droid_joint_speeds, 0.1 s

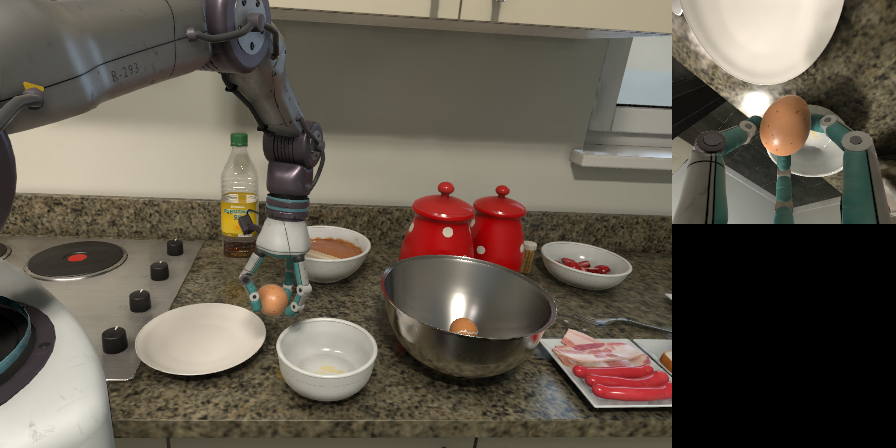R joints -21 68 67 54 52, 463 155 111, -15 -6 -99, 85 -51 -10, 44, tips 0 -30 123, 28 16 123, -22 12 122. Torso joints 855. Camera 55 -292 458, 71 61 -35, 66 -75 6

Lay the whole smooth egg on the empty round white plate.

[-0.46, 0.05, -0.05, -0.05, 0.46, 0.75, 0.000, 0.000, 0.000, 0.000, 0.000, 0.000, 0.000, 0.000, 0.000, 0.000]
